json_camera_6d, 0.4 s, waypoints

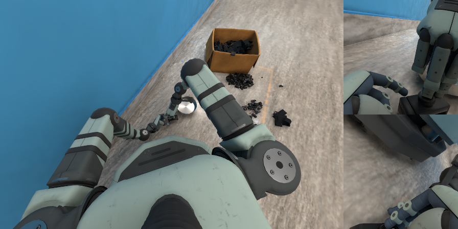R 8 15 752, 0 45 89, -53 76 -38, 0, tips 13 28 104, 20 39 105, 5 43 105, -8 36 47. L -23 36 777, 86 6 51, 20 87 -45, 29, tips 12 -12 104, 21 -70 106, 5 -37 57, -9 -34 51. Head -17 63. Camera 734, 0 -45 -89
{"right": {"position": [0.008, 0.015, 0.752], "rotation": [0.847, 0.475, -0.239, -0.532, 0.756, -0.380], "gripper": 0.000, "thumb": [0.013, 0.028, 0.104], "index": [0.020, 0.039, 0.105], "middle": [0.005, 0.043, 0.105], "ring": [-0.008, 0.036, 0.047]}, "left": {"position": [-0.023, 0.036, 0.777], "rotation": [0.476, -0.484, -0.734, 0.201, 0.872, -0.445], "gripper": 0.029, "thumb": [0.012, -0.012, 0.104], "index": [0.021, -0.070, 0.106], "middle": [0.005, -0.037, 0.057], "ring": [-0.009, -0.034, 0.051]}, "head": [-0.300, 1.099]}

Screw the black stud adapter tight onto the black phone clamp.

{"right": {"position": [0.008, 0.015, 0.752], "rotation": [0.847, 0.475, -0.239, -0.532, 0.757, -0.380], "gripper": 0.000, "thumb": [0.012, 0.035, 0.102], "index": [0.019, 0.037, 0.104], "middle": [0.005, 0.037, 0.102], "ring": [-0.008, 0.035, 0.047]}, "left": {"position": [-0.023, 0.036, 0.777], "rotation": [0.477, -0.484, -0.734, 0.201, 0.872, -0.445], "gripper": 0.031, "thumb": [0.012, -0.010, 0.104], "index": [0.013, -0.070, 0.105], "middle": [0.005, -0.037, 0.062], "ring": [-0.009, -0.034, 0.055]}, "head": [-0.300, 1.099]}
